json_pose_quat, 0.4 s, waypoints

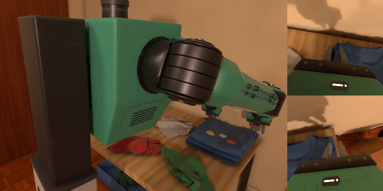R 876 -201 85, 41 -8 -91, 6 -99 12, 24. L 847 71 79, 61 17 -78, 13 -98 -12, 24. Base. Camera -256 -479 584, 63 71 -32, 75 -66 4
{"right": {"position": [0.876, -0.201, 0.085], "rotation": [0.050, 0.976, 0.043, 0.209], "gripper": 0.024}, "left": {"position": [0.847, 0.071, 0.079], "rotation": [0.078, -0.941, -0.043, -0.326], "gripper": 0.024}, "base": [0.000, 0.000, 0.000]}

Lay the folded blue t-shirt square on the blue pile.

{"right": {"position": [0.806, -0.211, 0.169], "rotation": [-0.006, 0.991, 0.041, 0.130]}, "left": {"position": [0.766, 0.069, 0.126], "rotation": [0.020, -0.910, -0.039, -0.412]}}
